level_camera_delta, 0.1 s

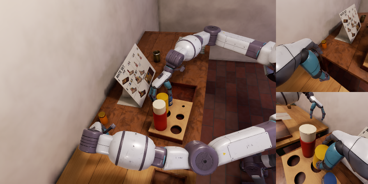R 41 847 812, 8 94 -33, -97 -1 -26, 61, tips 21 17 153, 30 98 154, 5 99 155. L -264 845 572, 27 94 20, 60 0 -80, 90, tips 22 -3 154, 30 -113 155, 6 -113 155. Base. Camera 1027, -9 69 72, 99 13 0

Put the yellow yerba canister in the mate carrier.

R511511497500500499485t502532494i500479497m501488497 L500500500t500500500i500500500m500499500 B500500500
